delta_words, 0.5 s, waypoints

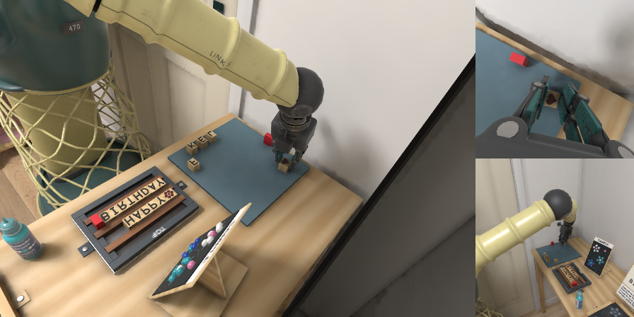R 176 488 503, 18 94 29, 85 0 -53, 27. Camera 536, 7 71 70, 99 -10 0

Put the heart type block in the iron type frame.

R up 7 close 12
